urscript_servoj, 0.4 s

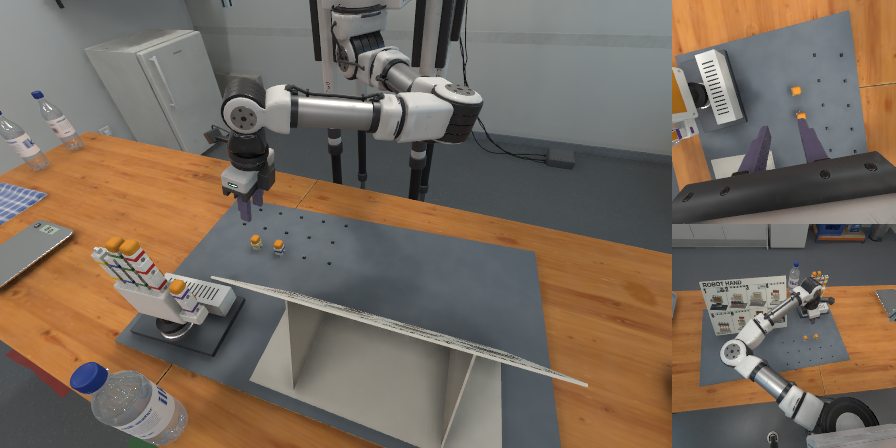R joints -53 86 79 112 -96 -89 25, 704 -66 186, 3 -24 -97, -99 -10 -1, 38. Torso joints 608. Base. Camera 1057 317 591, -63 -34 -70, -41 91 -8
servoj([-0.9324, 1.4925, 1.3729, 1.9561, -1.6741, -1.5592, 0.4426])
rq_move(166)
set_torso([0.608])
set_base([0.000, 0.000, 0.0000])

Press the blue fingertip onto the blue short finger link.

servoj([-1.0355, 1.3569, 1.5517, 2.0741, -1.4988, -1.4672, 0.4564])
set_torso([0.612])
set_base([0.000, 0.000, 0.0003])
